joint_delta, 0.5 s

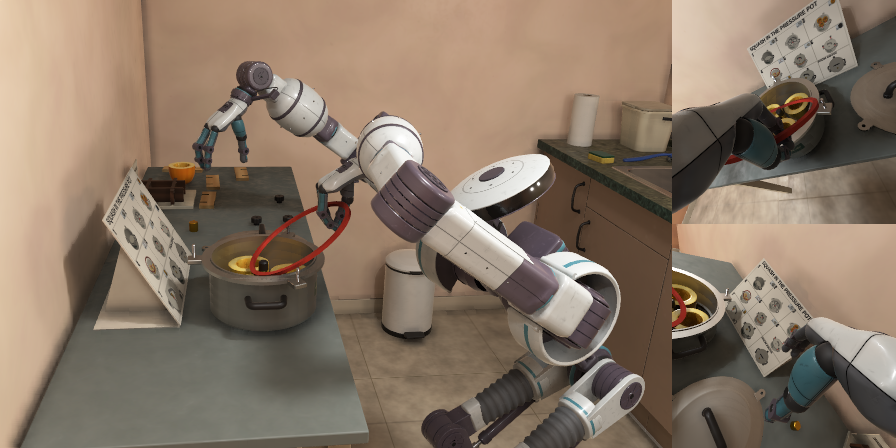R joints 38 102 41 85 107 -90 -10, 629 -643 278, 0 0 -100, 97 26 0, 103, tips 21 -4 153, 34 119 155, 9 119 155. L joints 167 -2 -74 110 92 -105 110, 461 -272 197, 0 0 -100, -100 4 0, 0, tips 22 -54 152, 34 -63 154, 8 -61 153. Torso joints 158. Base. Camera 1144 1121 762, -41 -84 -34, -90 43 4

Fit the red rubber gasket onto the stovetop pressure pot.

R500500500500500500500500t500501500i500500500m500500500 L463545501572469533453500t503476489i496514494m499509495 B500500500
